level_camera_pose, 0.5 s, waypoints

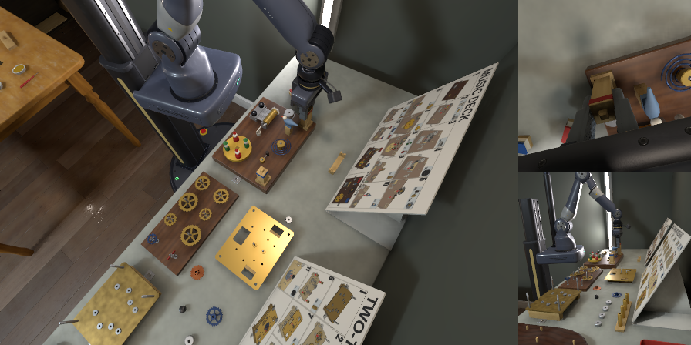R 92 626 486, 1 100 0, -58 1 -81, 23. Base. Camera 720, -7 90 42, 100 8 0
R523656371501600500442501419023 B500500500

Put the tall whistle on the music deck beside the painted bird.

R523656371500600500441500419038
